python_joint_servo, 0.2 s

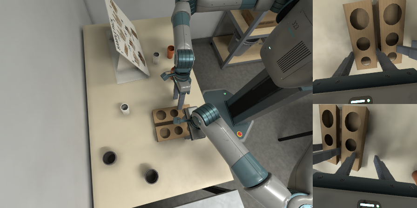R joints 78 19 -88 101 -98 72 -102, 560 64 37, -1 32 -95, 4 -95 -32, 63. L joints 78 46 -86 113 -99 85 -111, 552 212 38, 1 -7 -100, 4 -100 7, 72. Torso joints 660. Camera 765 365 779, -12 -38 -92, -99 15 6
right.servo_j([1.360, 0.331, -1.536, 1.755, -1.716, 1.250, -1.772])
right.gripper.move(0.063)
left.servo_j([1.366, 0.805, -1.509, 1.976, -1.724, 1.476, -1.933])
left.gripper.move(0.072)
torso.move(0.660)

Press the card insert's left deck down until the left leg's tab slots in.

right.servo_j([1.359, 0.323, -1.545, 1.747, -1.720, 1.257, -1.769])
left.servo_j([1.363, 0.806, -1.506, 1.965, -1.713, 1.468, -1.945])
left.gripper.move(0.070)
